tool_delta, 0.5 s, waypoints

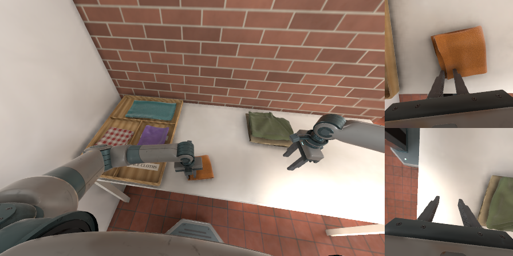R 464 618 305, 0 100 0, 14 0 99, 60. L -8 755 289, 8 100 0, 99 -8 6, 27. Base. Head 8 50. Camera 1578, 0 77 64, 100 0 0

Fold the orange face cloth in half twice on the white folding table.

R500501500501500500500 L500494501499500500495 B500500500
